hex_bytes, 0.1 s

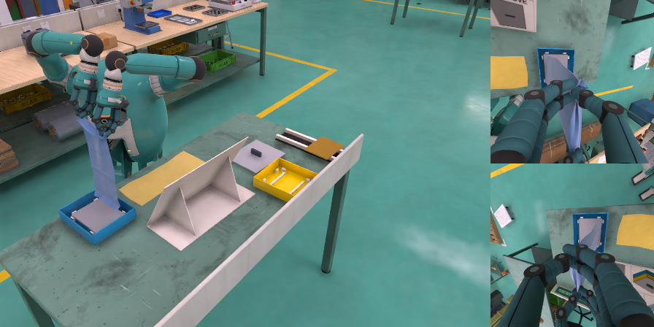R -572 640 1227, -26 91 -33, 56 42 71, 0, tips 0 0 142, 12 -6 142, -12 -4 145. L -476 669 1152, -26 91 -33, -56 -42 -71, 0, tips 0 7 145, 12 -4 146, -12 -3 147. Base. Camera 1052, 0 57 82, 100 0 0

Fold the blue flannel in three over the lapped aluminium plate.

7F18377E9800800800FF38008008008008008008008008007FE7B37E5800800800FFF800800800800800800800800800800800800
